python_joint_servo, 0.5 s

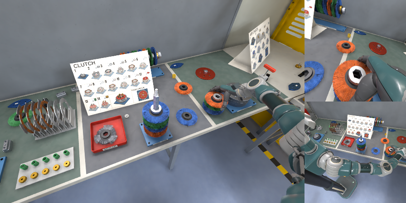R joints 57 50 -65 40 116 -49 -31, 651 -403 81, -5 36 -93, 99 13 -1, 96, tips 16 -19 119, 22 116 118, 4 111 122, -13 108 121, -28 105 102. Torso joints 822. Base. Head -3 49. Camera 132 -10 691, 66 -4 -75, -6 -100 0
arm.servo_j([1.003, 0.868, -1.138, 0.706, 2.022, -0.853, -0.549])
arm.gripper.move(0.096)
arm.move_thumb(0.016, -0.019, 0.119)
arm.move_index(0.022, 0.116, 0.118)
arm.move_middle(0.004, 0.111, 0.122)
arm.move_ring(-0.013, 0.108, 0.121)
arm.move_little(-0.028, 0.105, 0.102)
torso.move(0.822)
base.move(0.000, 0.000, 0.000)
head.move(-0.060, 0.849)

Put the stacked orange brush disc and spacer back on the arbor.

arm.servo_j([1.063, 0.954, -1.152, 0.851, 1.957, -0.887, -0.411])
arm.move_thumb(0.013, -0.012, 0.121)
arm.move_index(0.021, 0.100, 0.124)
arm.move_middle(0.004, 0.107, 0.122)
arm.move_ring(-0.013, 0.109, 0.120)
